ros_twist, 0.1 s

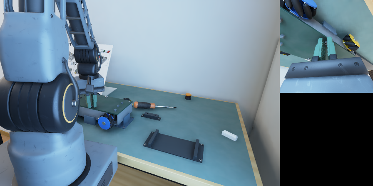R 355 73 83, 2 0 -100, -66 75 -1, 10. Base. Camera -190 -256 362, 91 23 -35, 26 -97 3

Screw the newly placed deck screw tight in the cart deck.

twist: {linear: {x: 0.000, y: 0.000, z: 0.000}, angular: {x: 0.00, y: 0.00, z: 0.00}}
gripper: {position: 0.018}
cmd_vel: {linear: {x: 0.000, y: 0.000}, angular: {z: 0.00}}
